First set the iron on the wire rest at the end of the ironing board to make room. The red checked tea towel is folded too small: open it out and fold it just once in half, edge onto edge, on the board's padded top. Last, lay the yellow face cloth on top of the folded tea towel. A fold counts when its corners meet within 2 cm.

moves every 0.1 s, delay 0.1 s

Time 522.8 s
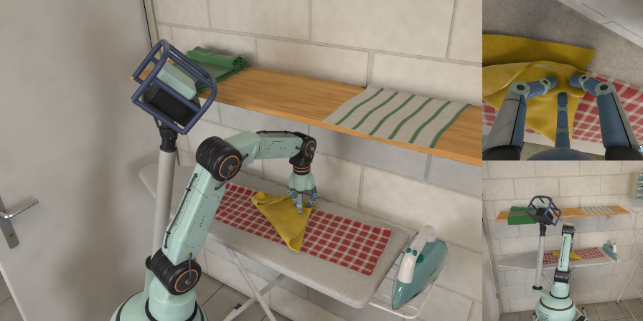C530 R536742573500600500569500428024t500481647i518510647m482510647e471656520

Rt500505500i495497499m506497499
Rt500505500i494497499m506497499
Rt500505500m506497499
Rt500506500i495497500
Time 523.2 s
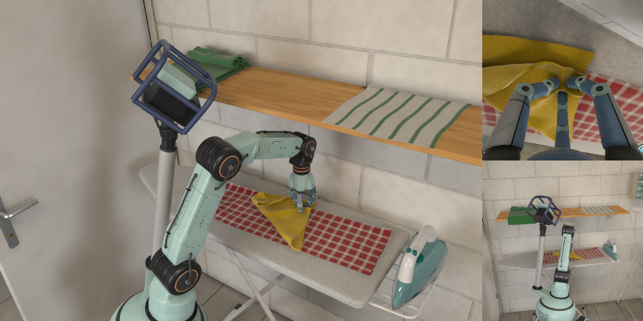C530 R535742573500600500569500428014t500486647i513508647m487508647e471656519

Rt500506499i495497500m506497499
Rt500507499i494497500m507496499
Rt500503499i493496499
Ri492496498m503498498
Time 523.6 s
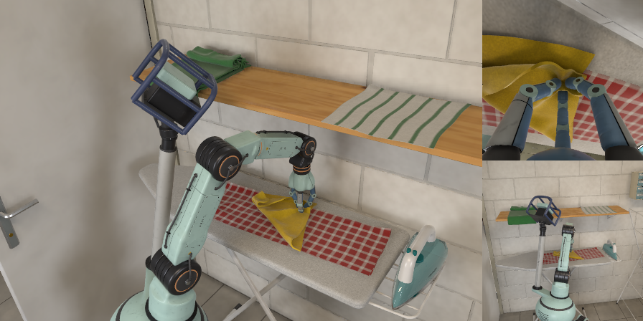C530 R535742573500600500569500428010t500489648i511507649m488507649e471656519

Rt500510495i488493493m512492493
Rt500523487i474485480m528484480
Rt500533477i463479464m539477464
Rt500535474i461477459m541476459
hold
Ri462477460
R500499500
R499497500
